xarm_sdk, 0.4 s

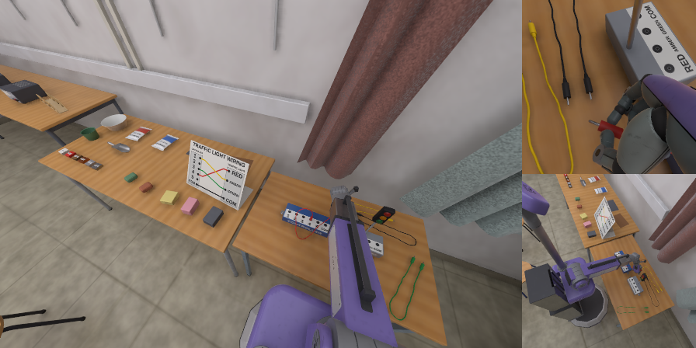R 665 -38 59, 62 -1 -79, -59 -67 -46, 0, tips 18 36 104, 19 58 104, 7 33 74, -8 29 67, -17 31 59. Base. Head 23 49. Camera 28 202 926, 61 26 -75, 39 -92 0
arm.set_servo_cartesian([665.4, -38.1, 59.5, -149.8, -24.6, -55.2])
arm.set_gripper_position(0)
arm.move_thumb(18.3, 35.8, 104.1)
arm.move_index(19.0, 58.3, 104.3)
arm.move_middle(6.5, 32.7, 74.2)
arm.move_ring(-7.9, 29.1, 67.2)
arm.move_little(-17.0, 30.9, 59.5)
base.move(0.0, 0.0, 0.0)
head.move(23.0, 48.6)

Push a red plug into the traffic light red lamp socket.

arm.set_servo_cartesian([661.6, -25.0, 86.1, -133.1, -18.9, -69.0])
arm.set_gripper_position(5)
arm.move_thumb(18.0, 38.8, 101.7)
arm.move_index(19.3, 53.2, 101.2)
arm.move_middle(6.5, 32.8, 74.5)
arm.move_ring(-8.1, 29.2, 65.7)
arm.move_little(-16.4, 31.0, 60.2)
base.move(0.0, 0.2, 0.0)
head.move(22.9, 48.6)
